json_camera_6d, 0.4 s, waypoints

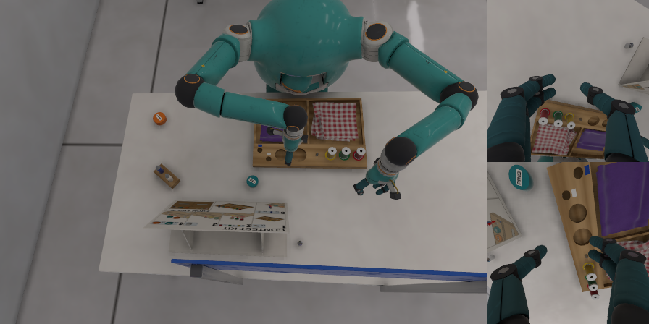R 164 -37 1153, 9 36 93, 25 -91 33, 64, tips 0 -41 145, 12 40 147, -12 40 147. L 389 87 1040, 0 48 87, -98 19 -10, 38, tips 0 28 146, 12 -27 147, -12 -27 147. Base. Camera 1216, -9 -36 -93
{"right": {"position": [0.164, -0.037, 1.153], "rotation": [-0.963, -0.204, 0.176, 0.252, -0.911, 0.326], "gripper": 0.064, "thumb": [0.000, -0.041, 0.145], "index": [0.012, 0.040, 0.147], "middle": [-0.012, 0.040, 0.147]}, "left": {"position": [0.389, 0.087, 1.040], "rotation": [0.217, 0.854, -0.473, -0.976, 0.190, -0.105], "gripper": 0.038, "thumb": [0.000, 0.028, 0.146], "index": [0.012, -0.027, 0.147], "middle": [-0.012, -0.027, 0.147]}, "base": [0.000, 0.000, 0.000]}

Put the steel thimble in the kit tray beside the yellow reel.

{"right": {"position": [0.089, -0.003, 1.158], "rotation": [-0.905, -0.358, 0.231, 0.416, -0.862, 0.289], "gripper": 0.064, "thumb": [0.000, -0.041, 0.145], "index": [0.012, 0.041, 0.147], "middle": [-0.012, 0.040, 0.147]}, "left": {"position": [0.314, 0.139, 1.046], "rotation": [-0.226, 0.825, -0.518, -0.973, -0.212, 0.086], "gripper": 0.038, "thumb": [0.000, 0.028, 0.146], "index": [0.012, -0.027, 0.147], "middle": [-0.012, -0.027, 0.147]}, "base": [0.000, 0.000, 0.000]}
